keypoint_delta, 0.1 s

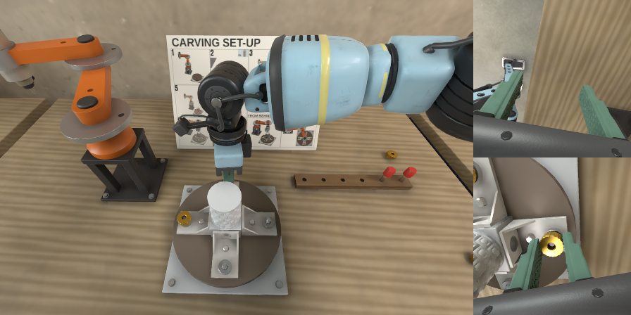R -19 384 256, -1 99 -14, -9 14 99, 26. L -480 260 51, -1 100 1, 2 -1 100, 68. Base. Head 0 50. Camera 467, 0 77 64, 100 0 0

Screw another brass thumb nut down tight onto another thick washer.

R500500502497503524503496473 L500500500 B500500500 E501500
